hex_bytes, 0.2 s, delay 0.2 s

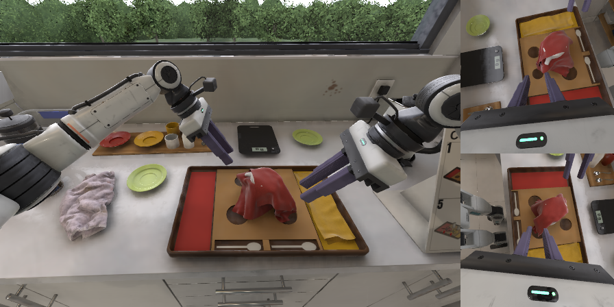R 176 322 267, -47 87 14, 25 -2 97, 30. L -7 339 413, 54 84 -2, -3 0 -100, 40. Base. Head -3 39. Camera 468, 0 63 78, 100 0 0

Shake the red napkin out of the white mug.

8808A27EC89D70D6B9BC273A8F27BB8D37DE6B9977800800800800800
